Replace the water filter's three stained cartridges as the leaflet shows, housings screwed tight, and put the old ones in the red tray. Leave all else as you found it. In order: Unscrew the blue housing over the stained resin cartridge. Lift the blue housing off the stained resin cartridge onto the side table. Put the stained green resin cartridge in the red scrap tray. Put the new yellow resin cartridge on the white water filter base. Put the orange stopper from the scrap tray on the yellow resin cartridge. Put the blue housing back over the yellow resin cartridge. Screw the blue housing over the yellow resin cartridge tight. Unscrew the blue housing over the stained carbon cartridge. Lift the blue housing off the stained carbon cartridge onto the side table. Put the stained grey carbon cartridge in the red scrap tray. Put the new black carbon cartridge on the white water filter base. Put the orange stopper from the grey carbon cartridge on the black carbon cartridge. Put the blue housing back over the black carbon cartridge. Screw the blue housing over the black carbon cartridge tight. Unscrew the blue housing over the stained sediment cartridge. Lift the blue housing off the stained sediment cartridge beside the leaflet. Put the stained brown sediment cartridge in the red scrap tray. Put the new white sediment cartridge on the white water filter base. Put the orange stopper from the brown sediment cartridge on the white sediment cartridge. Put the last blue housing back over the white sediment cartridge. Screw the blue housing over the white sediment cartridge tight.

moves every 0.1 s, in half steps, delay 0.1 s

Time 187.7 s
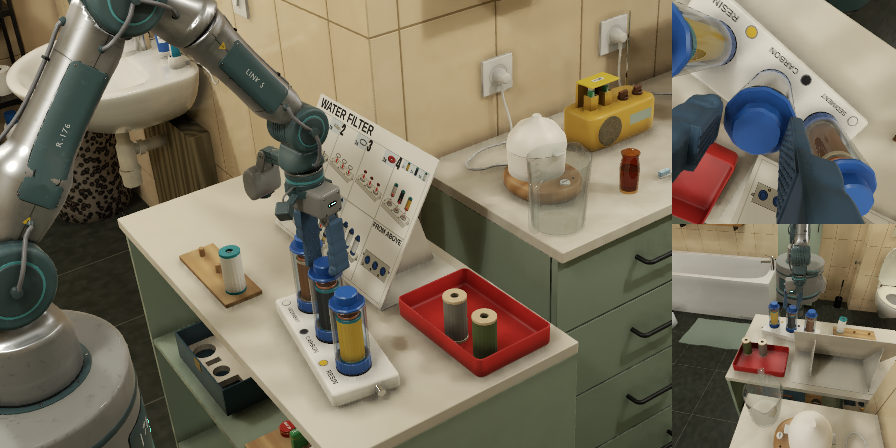C530 R465723601500600499428500570037e414587563

R497498500500502500490
R497498500500502500490
R497498500500506500490
R503498503500538500500
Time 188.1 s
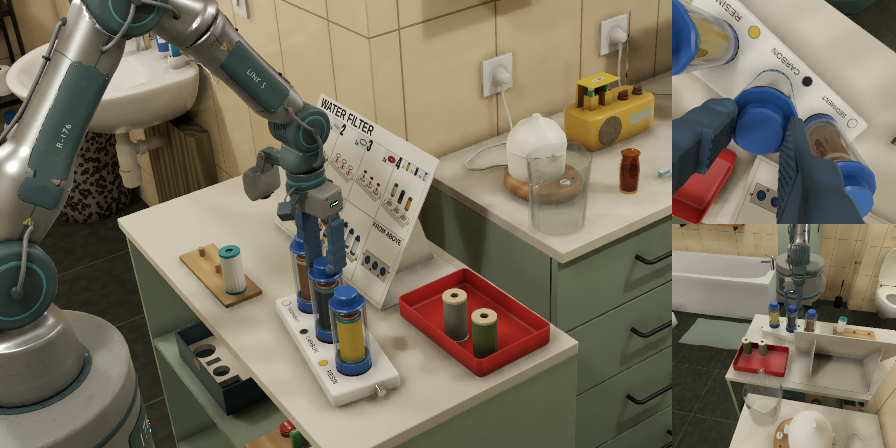C530 R465723601500600500429500570037e414587563

R508498506500574500500
R512498505500604500500
R515498502501616498500
R517498500501622498500
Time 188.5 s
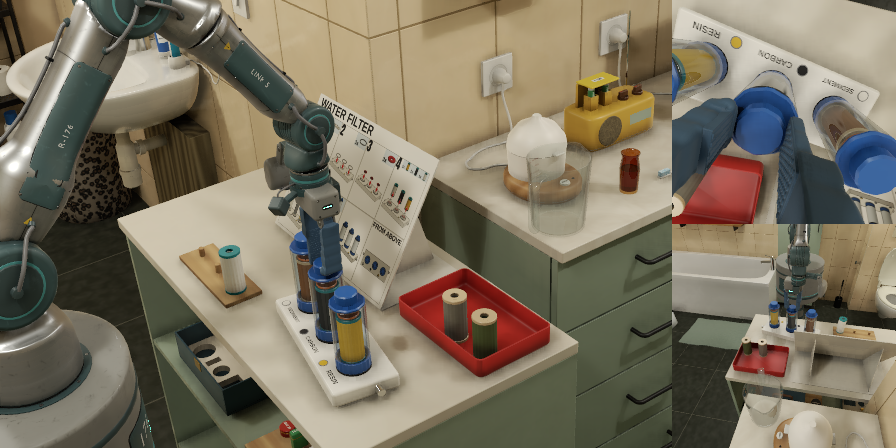C530 R467723602499600500476500597037e415588564

R517498496500624498500
R515498491500624498500
R512498486500624500500
R509498483500624500500
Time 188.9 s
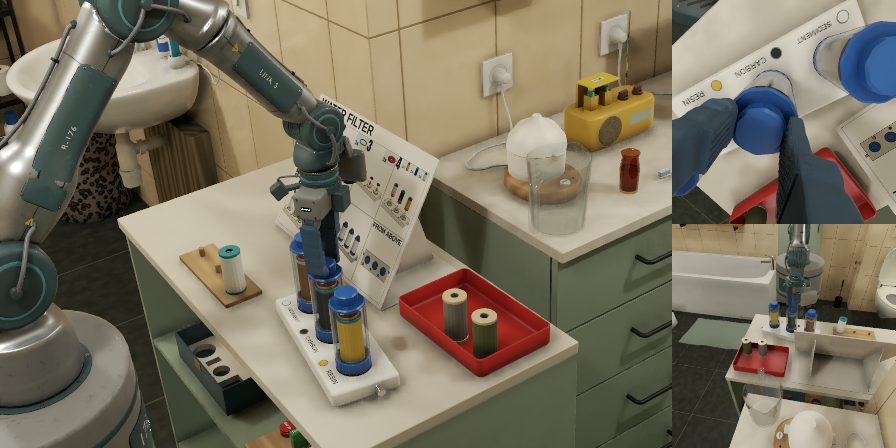C530 R471723601500600500559500581037e417589563

R505498482500626500500
R501498481498624499500
R497498481498620499500
R494498485498602500500
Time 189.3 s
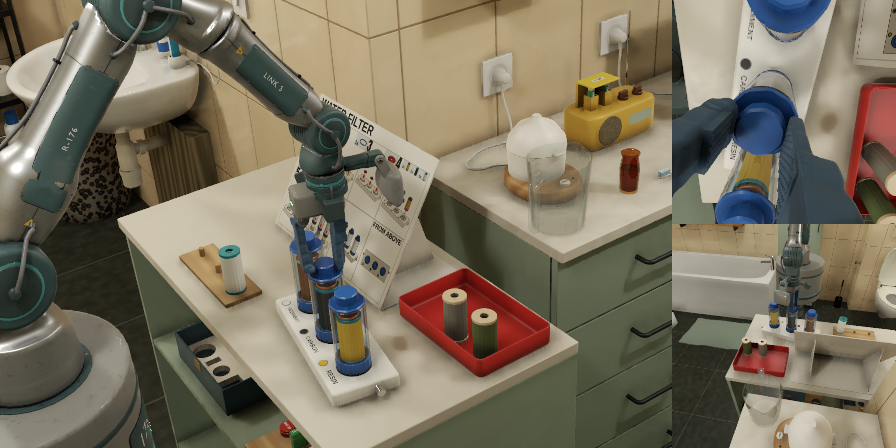C530 R473723598500600501600500506037e418589561

R494496488500578500500
R494496493500544500500
R495496498500518500500
hold
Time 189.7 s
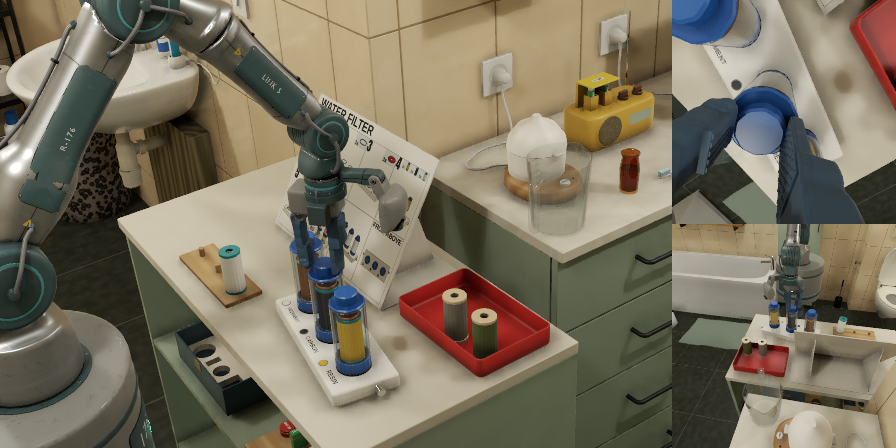C530 R472723596500600501592500461037e417588560

hold
R493496494500536500500
R492498491500566500500
R491498491500554500500
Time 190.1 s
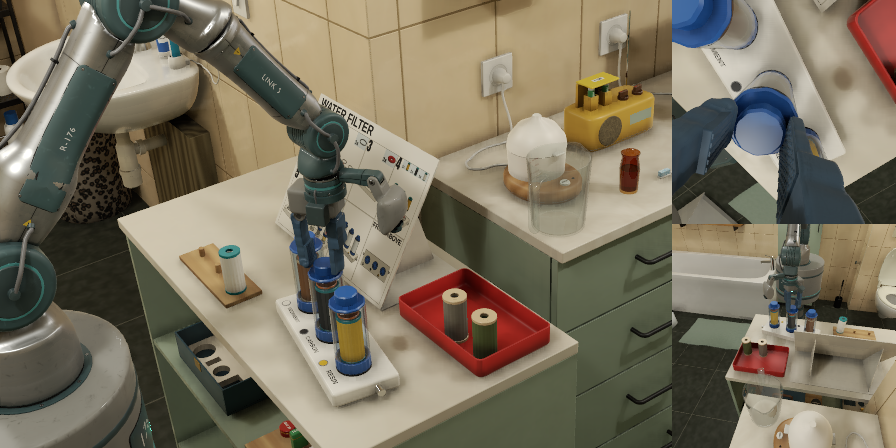C530 R472723595500600501585500447037e417588560

R494498495498524501500
hold
hold
R496498498501504502517
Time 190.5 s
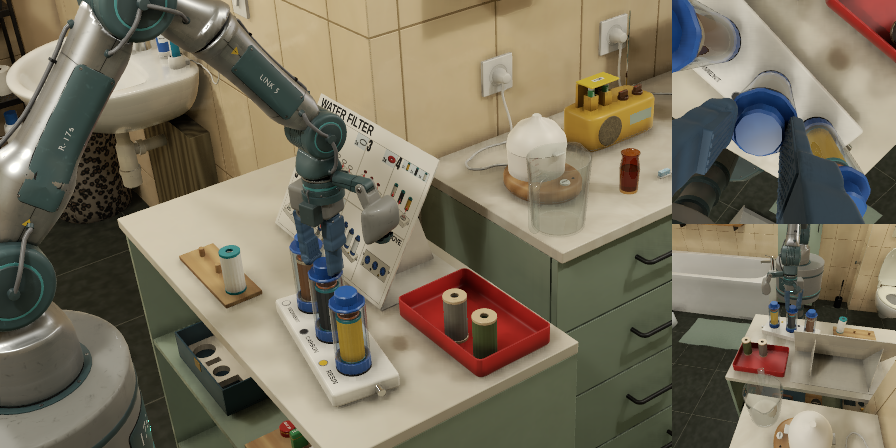C530 R472723595501600500576500435036e417588560

hold
hold
hold
hold
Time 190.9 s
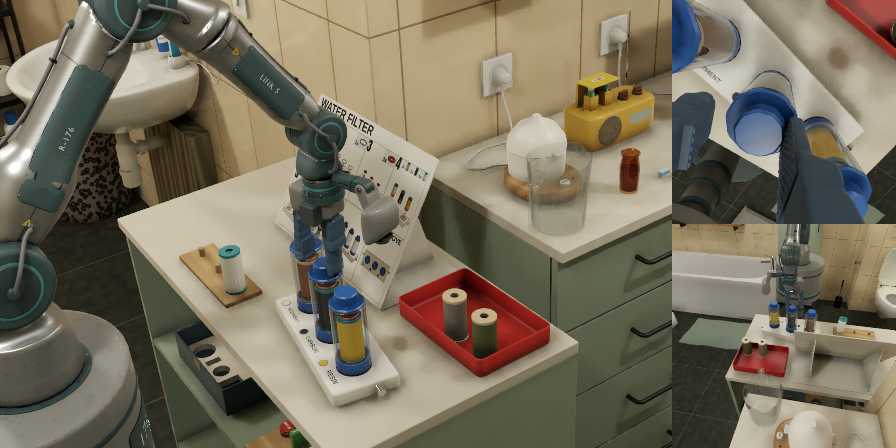C530 R472723595500600500575500434053e417588560

hold
R497472500
R497446505500496500500
R490430533500490500500
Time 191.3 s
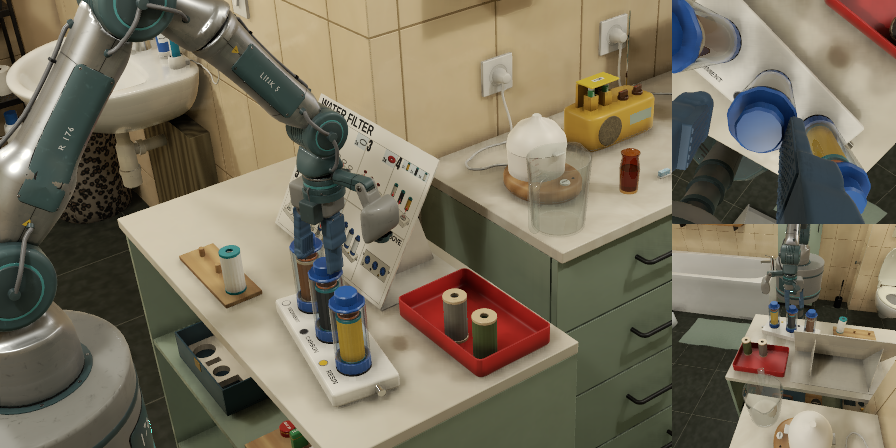C530 R472718595500600501575501434053e415586558

R479438561500486500500
R473460586500482500500
R467482593500480500500
R467504580500482500500
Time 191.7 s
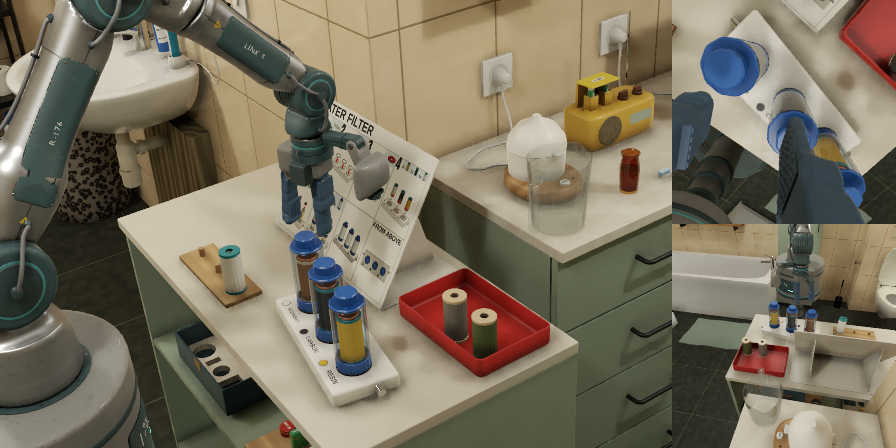C530 R467710611500600500582500443053e410585564

R475512556500488500500
R487510528
R495504508503498501500
R499498498
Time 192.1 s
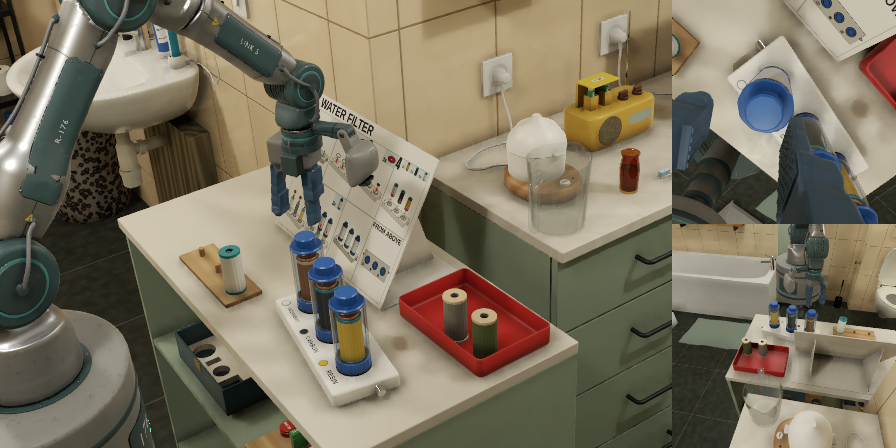C530 R464712619500600500585500448053e409587568

hold
R498500497
R498516497
R498534497
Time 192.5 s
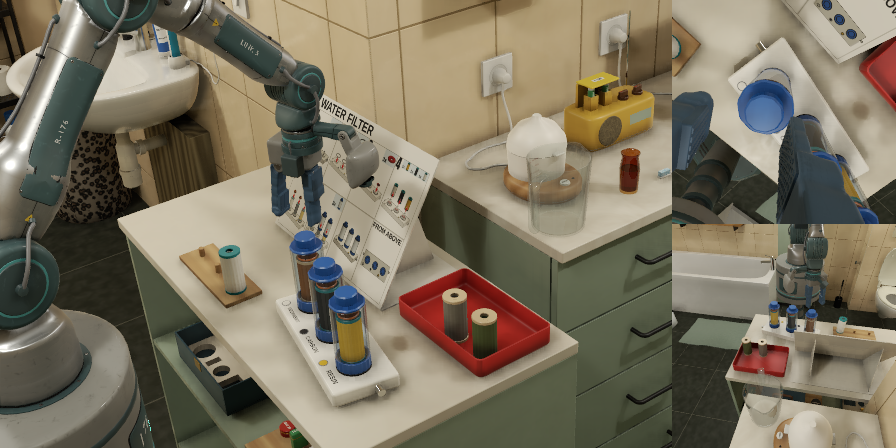C530 R464713619500600500585500448053e410588569

R497544499
R496544500
R493530500
R493518500
